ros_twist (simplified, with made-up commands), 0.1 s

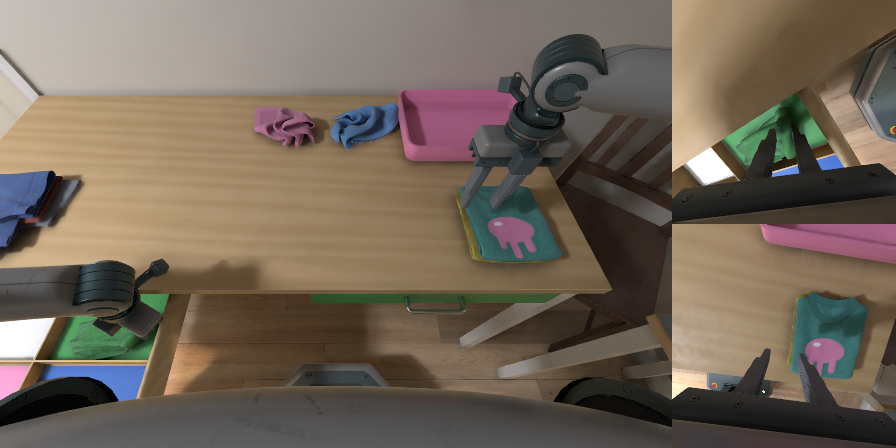R 482 -287 898, 0 0 -100, 0 -100 0, 50. L 290 446 683, 0 34 -94, -43 -85 -31, 29. Base. Head 0 57. Camera 124 1 1366, 54 0 -84, 0 -100 0

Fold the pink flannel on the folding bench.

right_twist: {linear: {x: 0.000, y: 0.000, z: 0.000}, angular: {x: 0.00, y: 0.00, z: 0.00}}
right_gripper: {position: 0.050}
left_twist: {linear: {x: 0.004, y: -0.023, z: 0.077}, angular: {x: -0.26, y: 0.00, z: 0.00}}
left_gripper: {position: 0.034}
cmd_vel: {linear: {x: 0.000, y: 0.000}, angular: {z: 0.00}}
head: {pan: 0.00, tilt: 0.00}
